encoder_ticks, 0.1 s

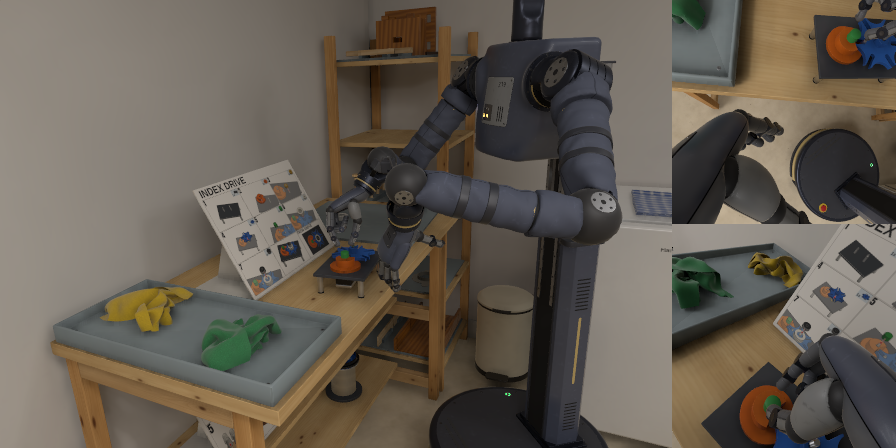R joints 34 14 -56 104 7 -81 78, 524 30 973, 7 34 -94, 98 -19 0, 9, tips 15 29 124, 15 62 125, 7 43 74, -10 41 66, -22 39 60. L joints 25 45 -20 96 78 -101 25, 425 265 999, -68 -35 -64, -73 27 63, 96, tips 15 12 123, 21 -106 124, 4 -106 125, -13 -107 122, -28 -104 102. Torso joints 826. Base. Camera 749 1161 1375, -17 -94 -30, -98 19 -5
2434,2209,1407,3230,2125,1126,2938,9,15,29,124,15,62,125,7,43,74,-10,41,66,-22,39,60,2333,2563,1825,3136,2934,904,2336,96,15,12,123,21,-106,124,4,-106,125,-13,-107,122,-28,-104,102,826,0,0,2048

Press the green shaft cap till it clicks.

2434,2209,1407,3230,2125,1127,2938,4,15,32,124,16,57,125,6,44,73,-10,41,65,-21,39,60,2333,2563,1825,3136,2934,904,2336,96,15,12,123,21,-106,124,4,-106,125,-13,-107,122,-28,-104,102,826,0,0,2048
